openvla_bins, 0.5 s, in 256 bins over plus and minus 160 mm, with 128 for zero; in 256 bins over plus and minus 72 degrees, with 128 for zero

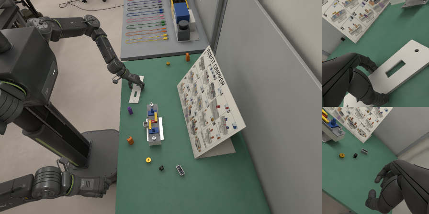R -217 293 677, 7 56 83, 99 -10 -1, 9, tips 15 24 91, 15 54 91, 5 37 62, -8 34 56, -18 33 50. L -156 -120 1180, 7 56 83, -99 -5 12, 54, tips 12 -6 104, 20 -73 105, 6 -73 105, -8 -33 51, -18 -33 45. Base. Camera 912, -7 -56 -83

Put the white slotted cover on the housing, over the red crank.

128 128 128 128 128 128 28 128 128 128 128 128 128 128 128 128 128 128 128 128 128 128 130 117 94 128 127 127 122 128 128 128 128 128 128 128 128 128 128 127 127 128 127 127 128 128 128
